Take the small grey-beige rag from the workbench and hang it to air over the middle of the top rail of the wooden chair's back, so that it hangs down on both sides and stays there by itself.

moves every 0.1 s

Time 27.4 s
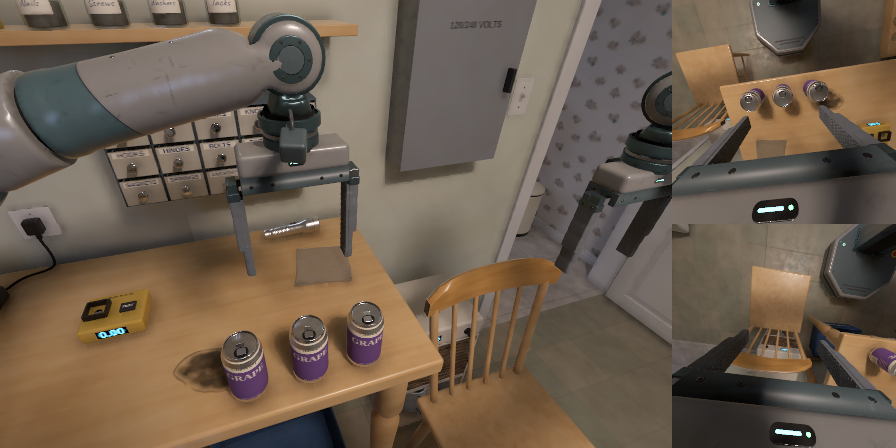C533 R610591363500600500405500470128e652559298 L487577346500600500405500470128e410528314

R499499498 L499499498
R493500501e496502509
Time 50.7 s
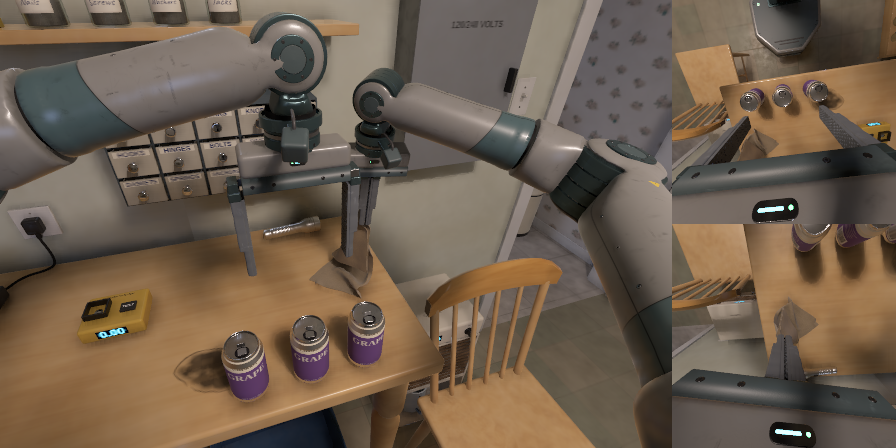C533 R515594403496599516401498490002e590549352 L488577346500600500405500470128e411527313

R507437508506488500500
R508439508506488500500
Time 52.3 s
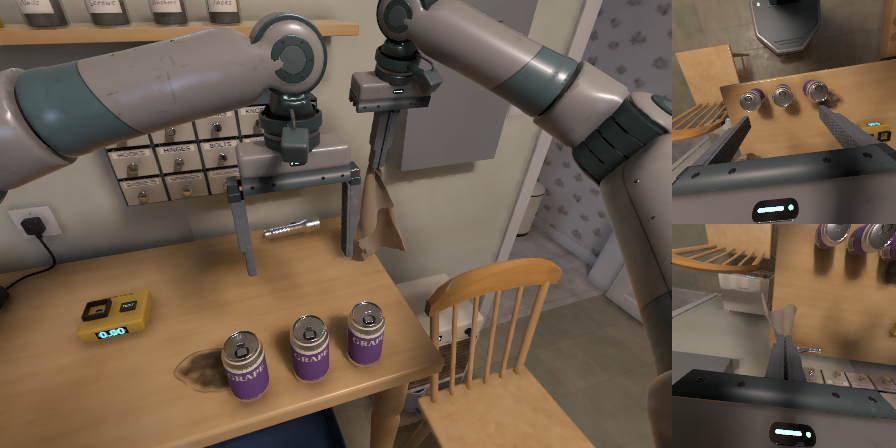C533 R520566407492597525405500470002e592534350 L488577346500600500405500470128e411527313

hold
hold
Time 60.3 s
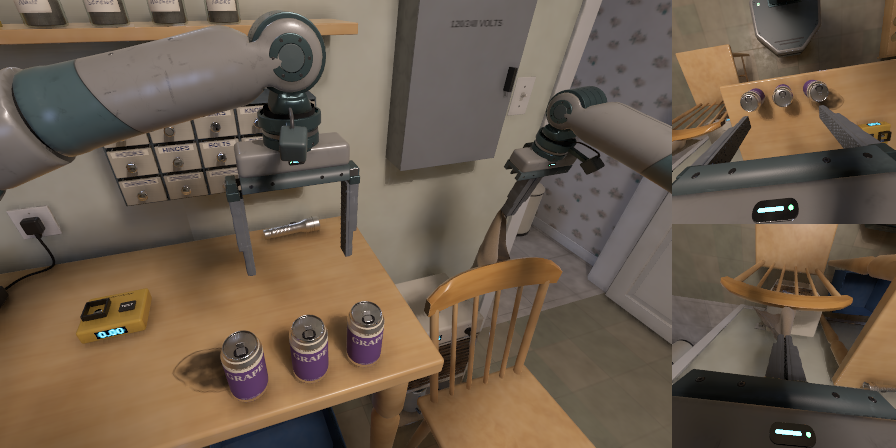C533 R604605421493596525405501470002e633554326 L487577345500600500405500470128e410527313

R518520446
R515522447
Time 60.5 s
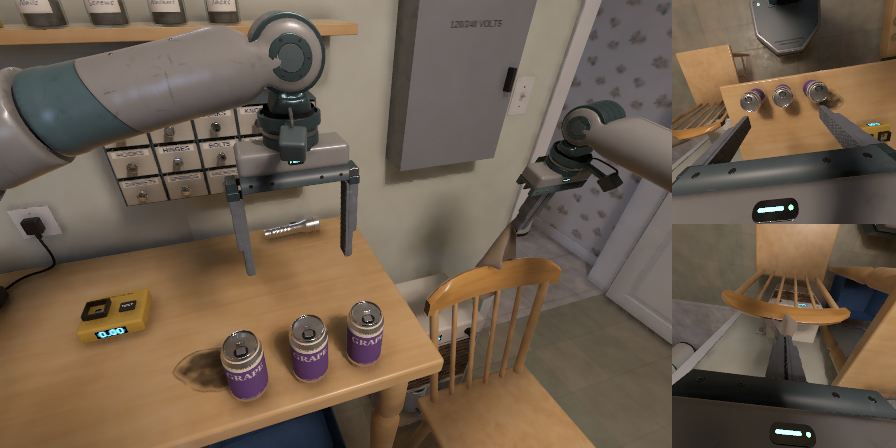C533 R607609412493596526404501470002e640556317 L487577346500600500405500470128e410527314

R514527449
R513532453
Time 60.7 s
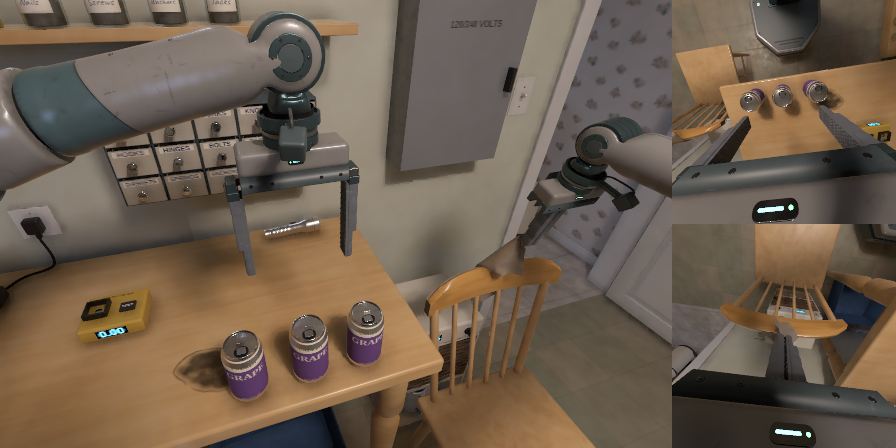C533 R610614403493596525404501470002e646557309 L487577346500600500405500470128e410527314

R512538457
R510544463
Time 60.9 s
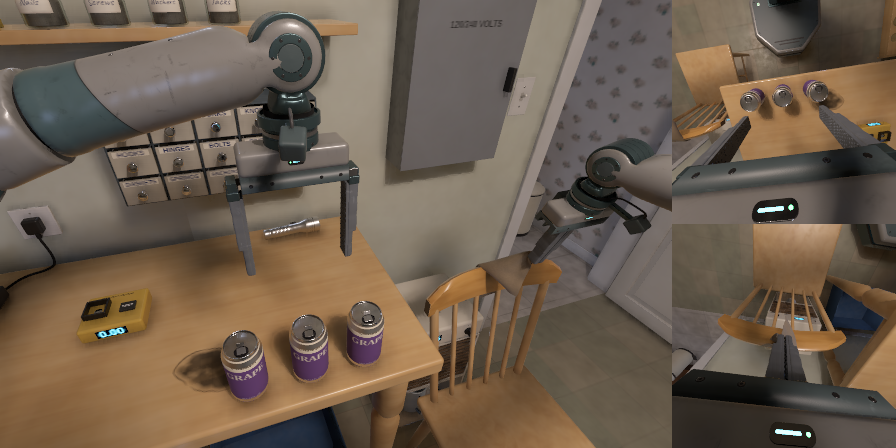C533 R612621396493597525405500470002e650557302 L487577346500600500405500470128e410527314

R507549471
R505553479
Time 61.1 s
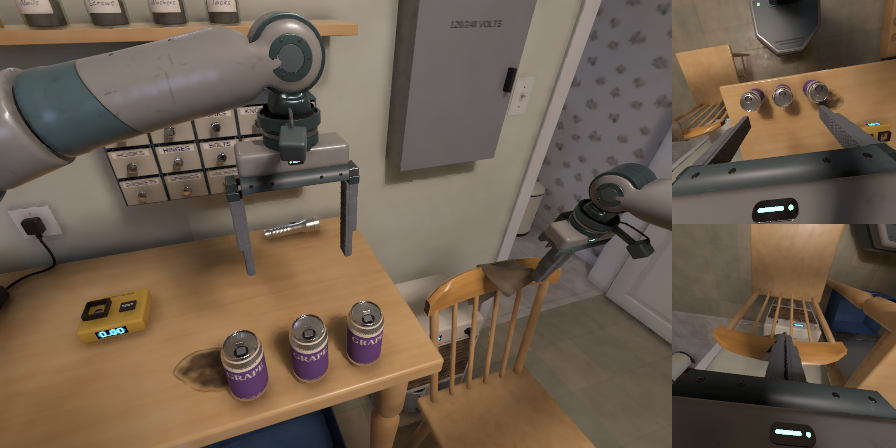C533 R613628392493597525405500470002e652558297 L487577346500600500405500470128e410527314

R502556488
R500556496
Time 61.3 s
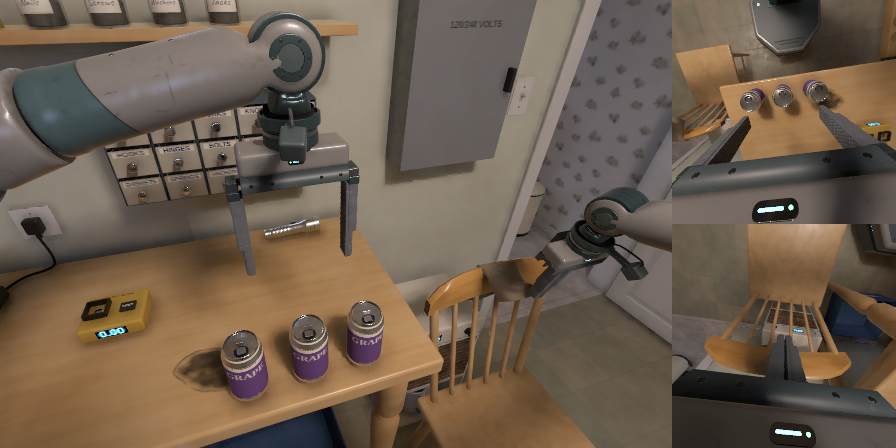C533 R614641390492597525405500470002e653559296 L487577346500600500405500470128e410528314

R497555506
R495551515e486514526
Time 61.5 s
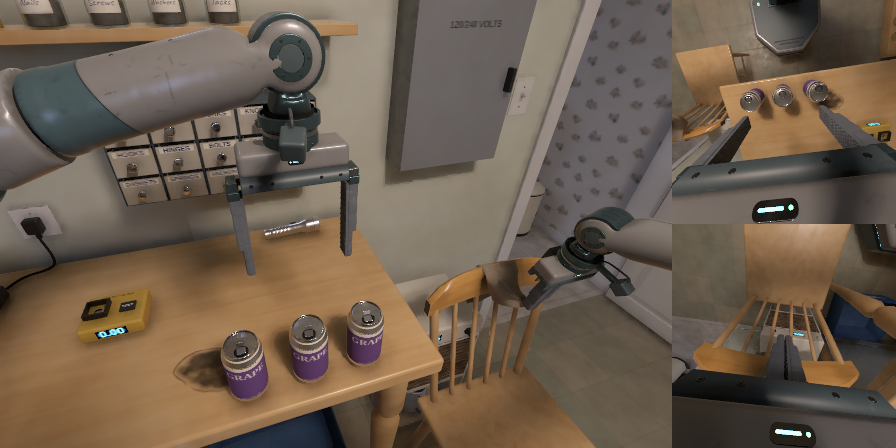C533 R613651391492597524405500470002e652561298 L487577346500600500405500470128e410528314

R492544522
R490535527
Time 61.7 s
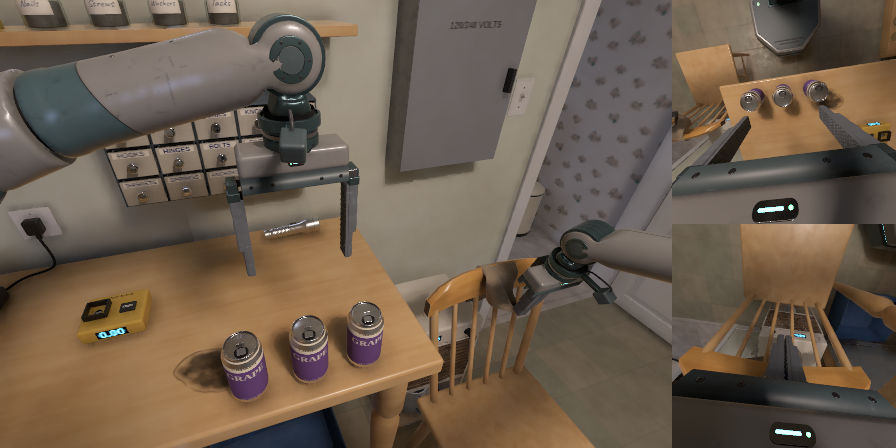C533 R612659395492597524405499470002e649564303 L487577346500600500405500470128e410528314

R490526526
R492517522
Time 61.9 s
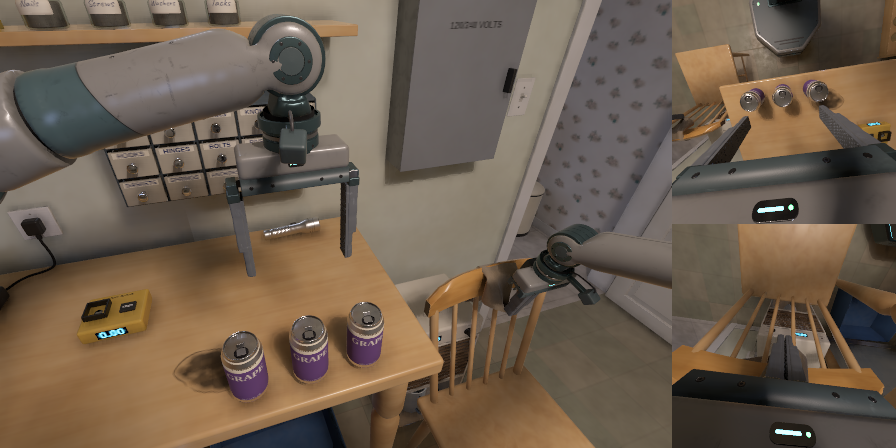C533 R610664400492597524405500470002e646567308 L487577346500600500405500470128e410528314

R495508514
hold
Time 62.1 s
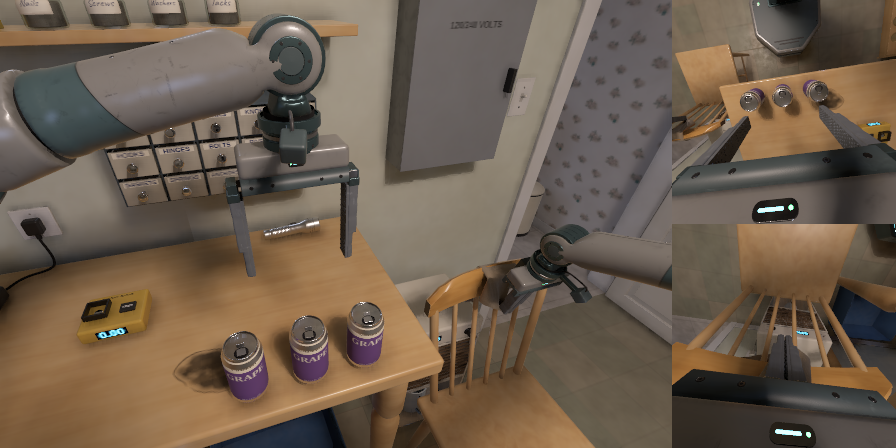C533 R610666403492597525405500470002e643568311 L487577346500600500405500470128e410528313

hold
hold
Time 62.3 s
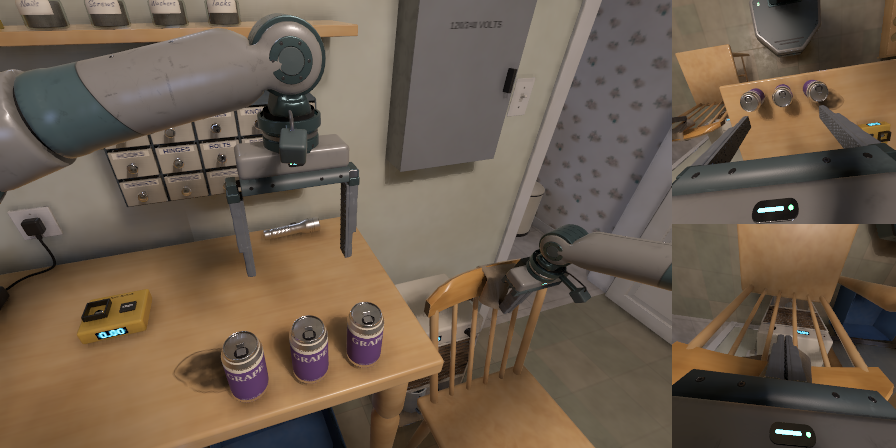C533 R610666403492597525405500470002e643569312 L487577346500600500405500470128e410528314

R499499499
hold
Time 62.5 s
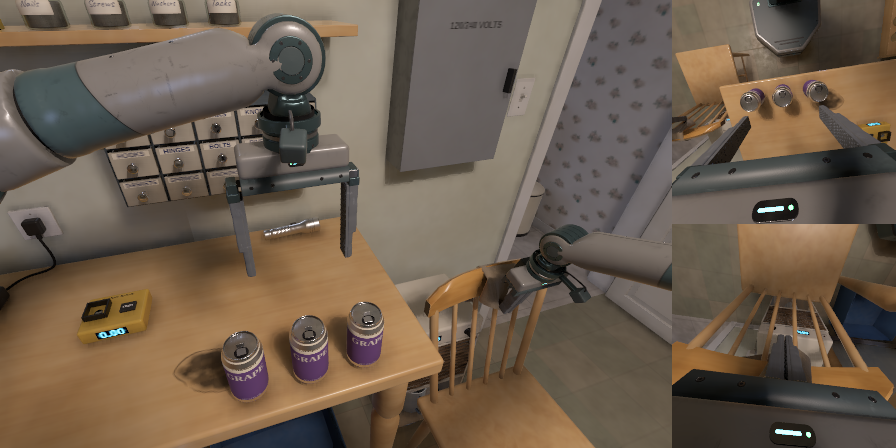C533 R610666403492597525405500470002e643569312 L487577346500600500405500470128e410528314

hold
hold
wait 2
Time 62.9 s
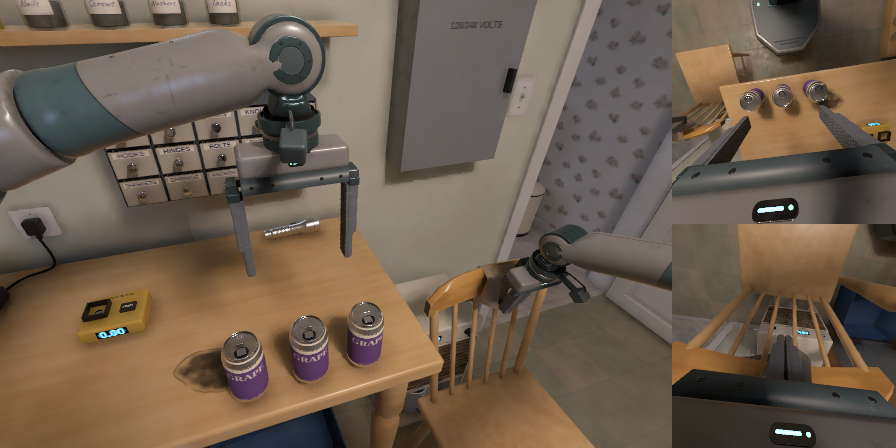C533 R610666403492597525405500470002e643569312 L487577346500600500405500470128e410528314

R499498499500500500540
R499499499500500500540
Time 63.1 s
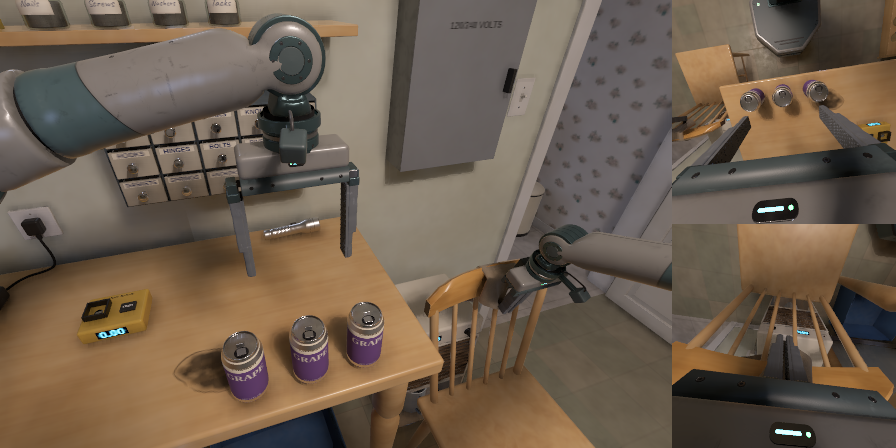C533 R610666403492597525405500470020e643569312 L487577346500600500405500470128e410528314

R499498499500500500530
hold
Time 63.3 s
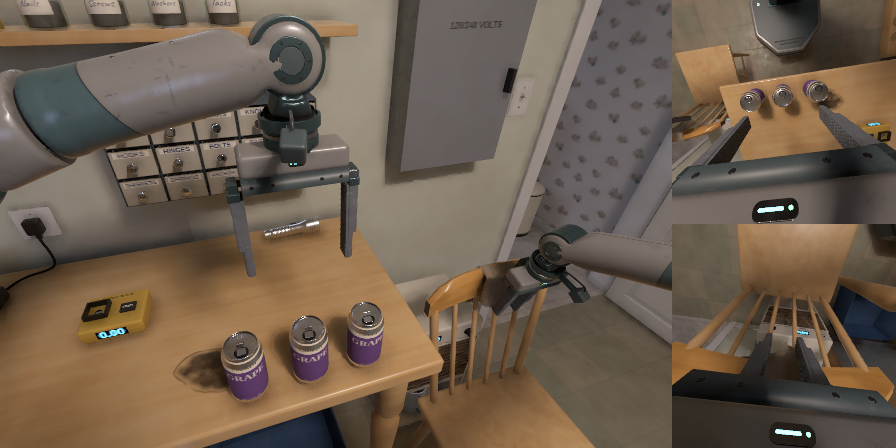C533 R609666403492597525405500470050e643569312 L487577346500600500405500470128e410528314

hold
hold
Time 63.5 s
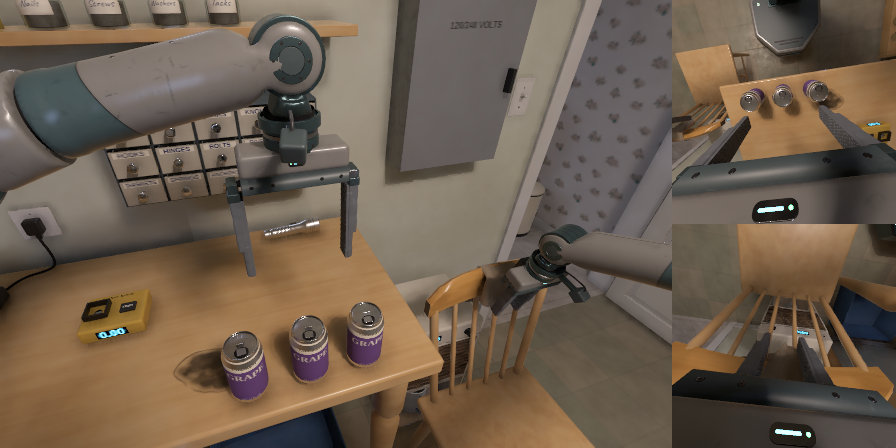C533 R609666403492597525405500470050e643569312 L487577346500600500405500470128e410528314

R501496495
R504490486
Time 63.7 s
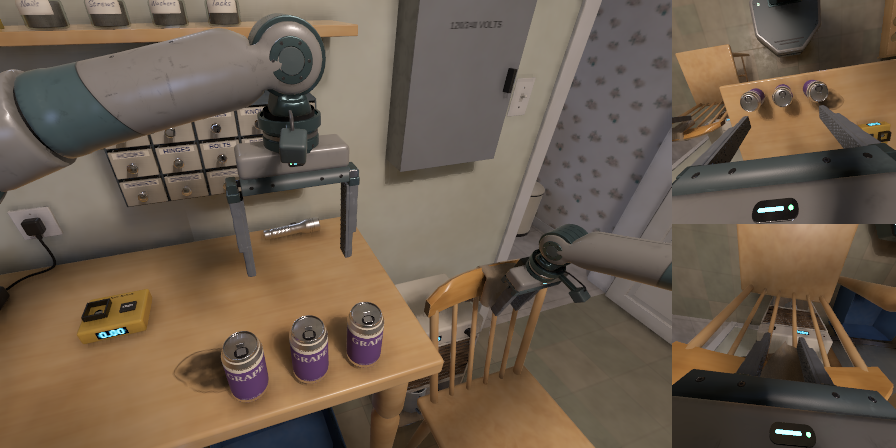C533 R609665403492597525405500470050e643569312 L487577346500600500405500470128e410528314

R507481477
R512472469
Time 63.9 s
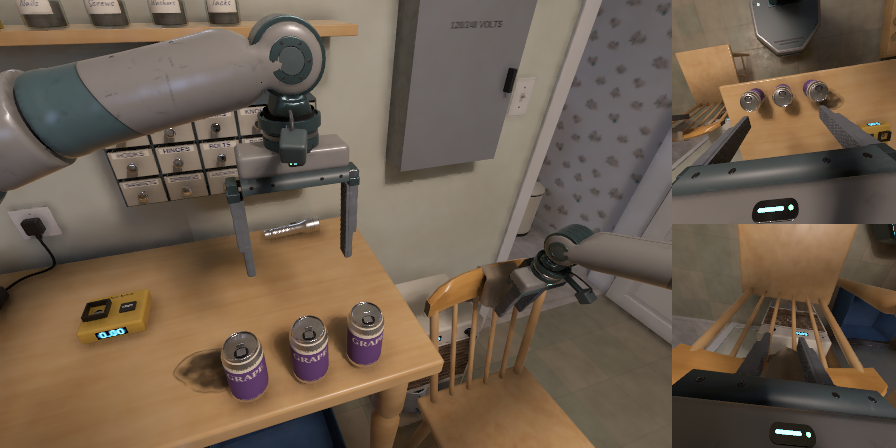C533 R611663399492597525405500470050e646567308 L487577346500600500405500470128e410528313

R515464465
R520456465
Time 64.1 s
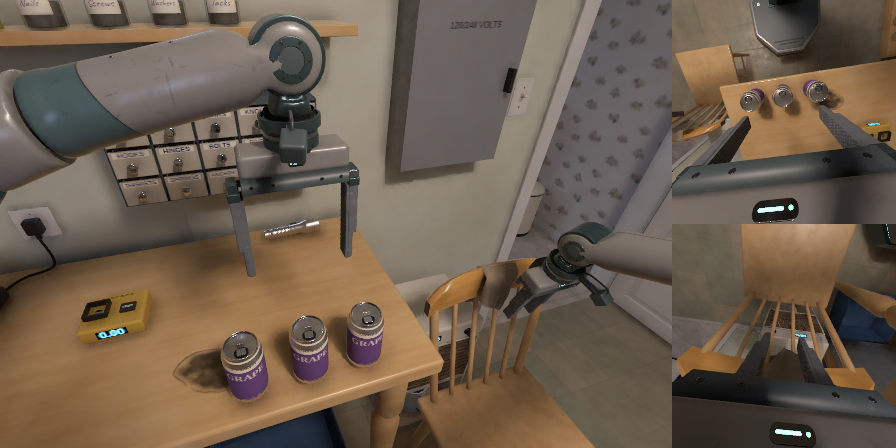C533 R613657394492597525405500470050e650563302 L487577346500600500405500470128e410528314

R523451468
R525447471
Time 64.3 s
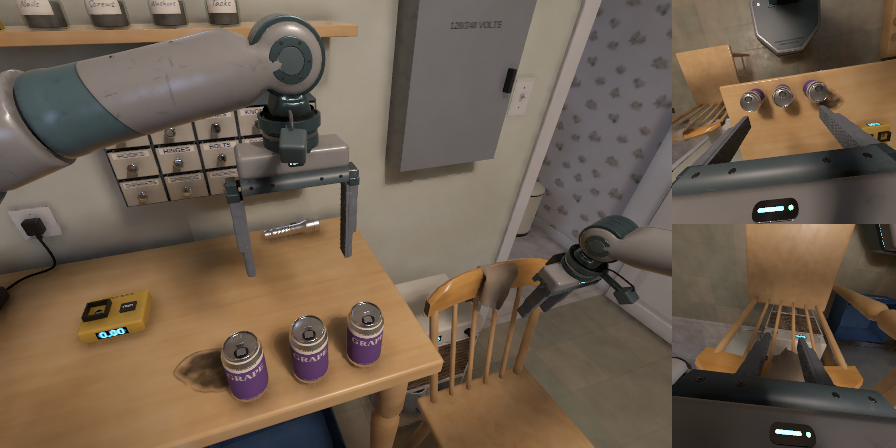C533 R617649388493596525405500470050e653560295 L487577346500600500405500470128e410528314

R525449474
R521456479
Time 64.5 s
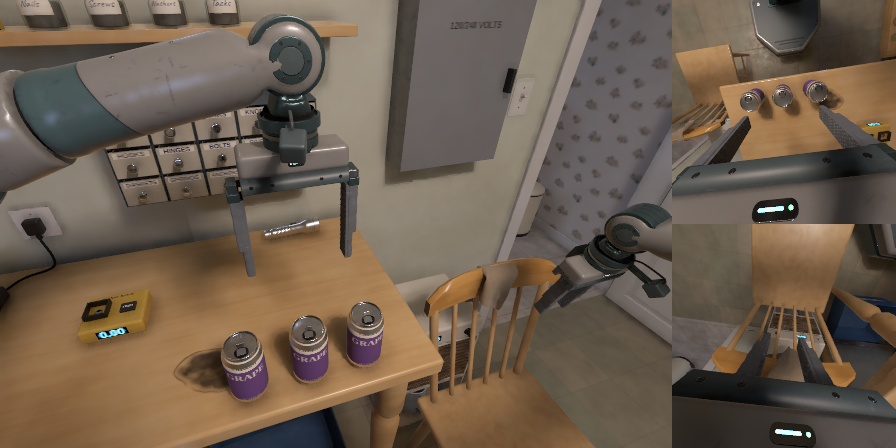C533 R622640383492596525405500470050e656556288 L487577346500600500405500470128e410528314

R516468484
R508482490
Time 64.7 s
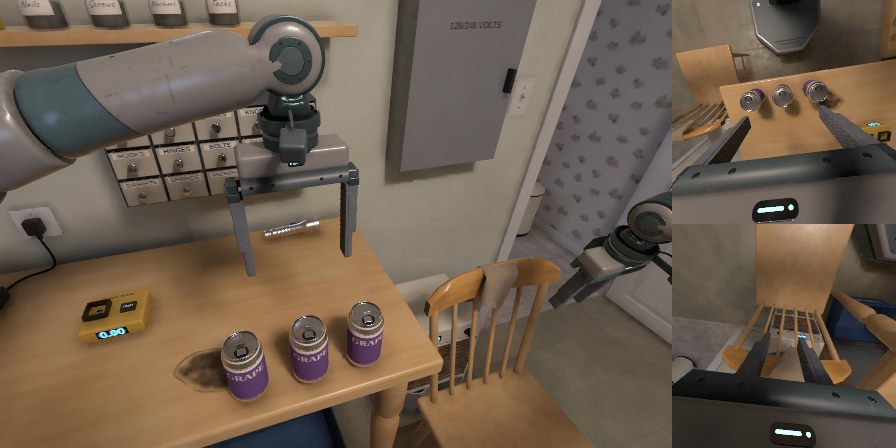C533 R625634380492597525405500470050e658554284 L487577346500600500405500470128e410528314

R503491496
hold
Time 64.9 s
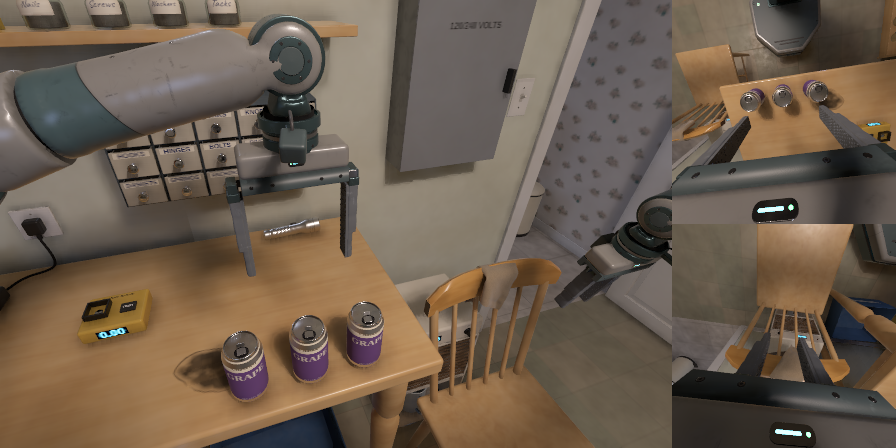C533 R626632380492597525405500470050e658554283 L487577346500600500405500470128e410528314

hold
hold
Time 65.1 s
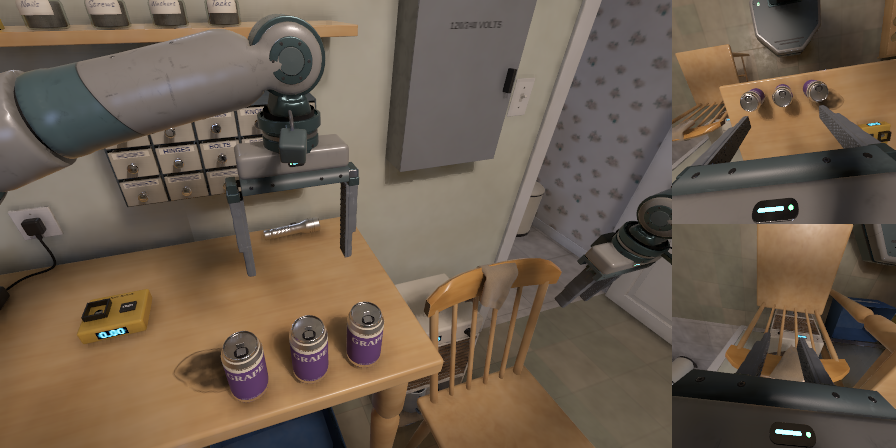C533 R626632380492597525405500470050e658554283 L487577346500600500405500470128e410528314

hold
hold
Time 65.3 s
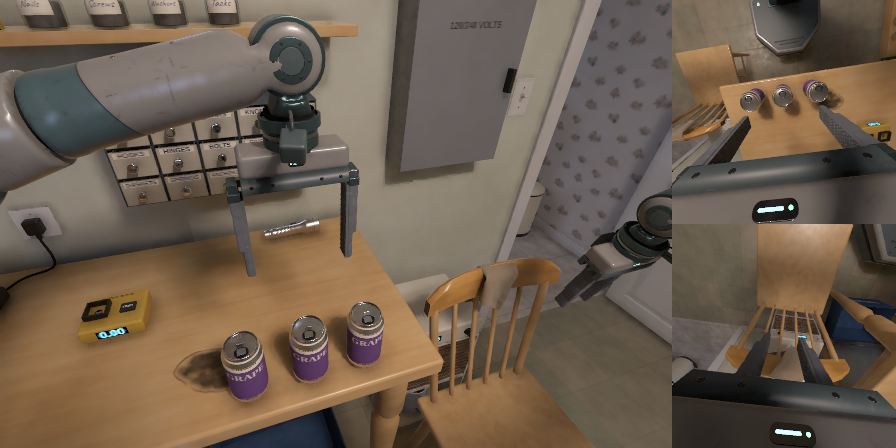C533 R626632380492597525405500470050e658554283 L487577346500600500405500470128e410528314

hold
hold
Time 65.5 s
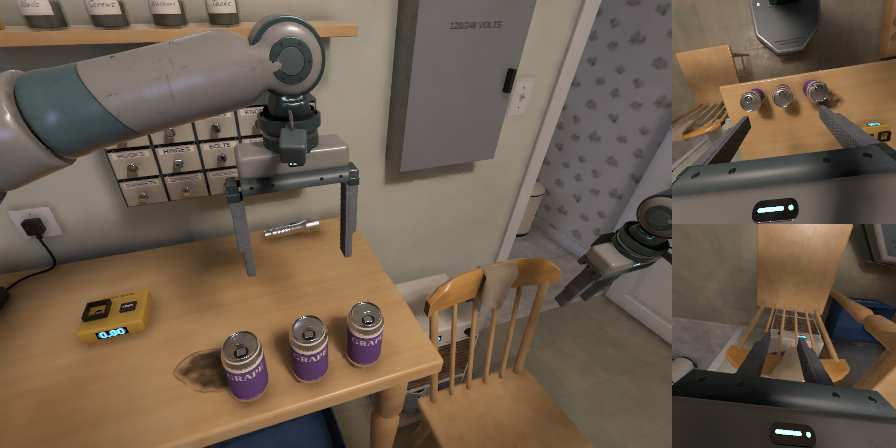C533 R626632380492597525405500470050e658554283 L487577346500600500405500470128e410528314

hold
hold
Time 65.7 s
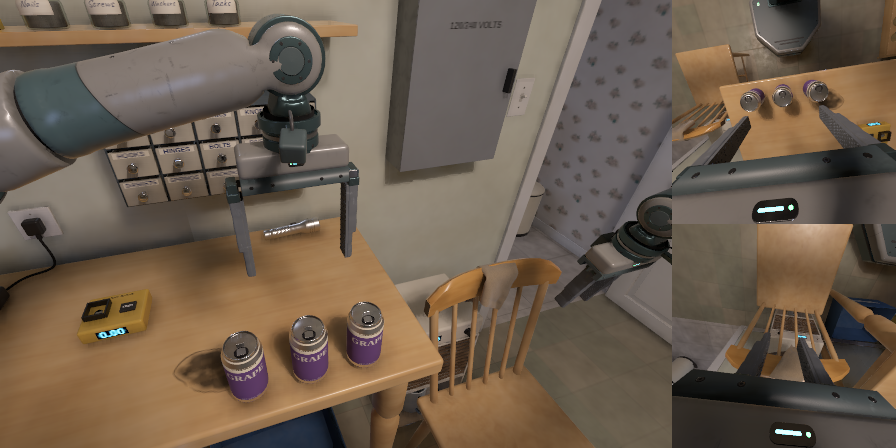C533 R626632380492597525405500470050e658554283 L487577346500600500405500470128e410528314

done
